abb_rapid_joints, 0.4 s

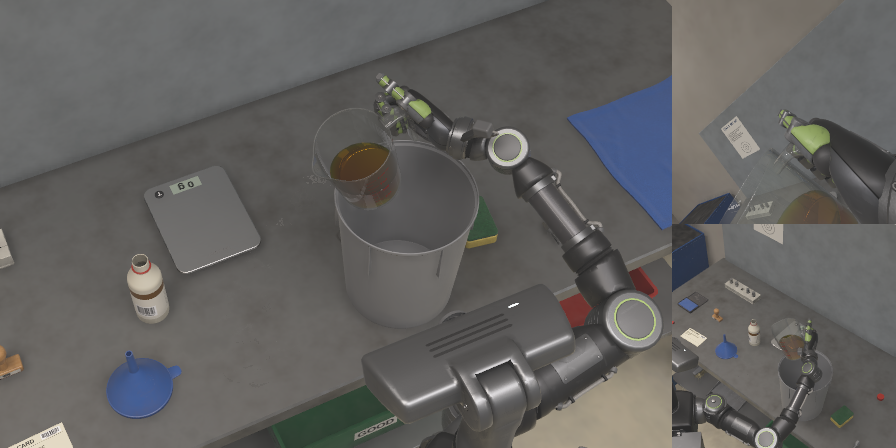R joints 90 136 109 102 -24 -36 22, 346 -509 458, 81 57 -13, 58 -80 15, 0, tips 61 87 73, 25 51 66, 6 54 62, -14 51 58, -33 49 55. Torso joints 834. Camera 42 505 1637, 20 -56 -81, -94 -33 0
MoveAbsJ [89.8,136.1,108.9,102.4,-23.9,-36.2,21.8], vmax, fine, tool0;
g_MoveTo 0.0;
Set_thumb [61.1,87.1,73.4];
Set_index [24.6,51.1,65.6];
Set_middle [5.7,54.2,61.7];
Set_ring [-14.0,51.1,58.3];
Set_little [-32.7,49.2,55.2];
Set_torso [834.3];

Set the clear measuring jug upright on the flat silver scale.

MoveAbsJ [87.0,134.7,113.9,84.8,-27.7,-51.4,14.3], vmax, fine, tool0;
Set_thumb [61.1,87.0,73.5];
Set_index [24.7,51.4,63.0];
Set_middle [5.7,54.6,59.3];
Set_ring [-14.1,51.7,57.0];
Set_little [-32.7,49.2,54.0];
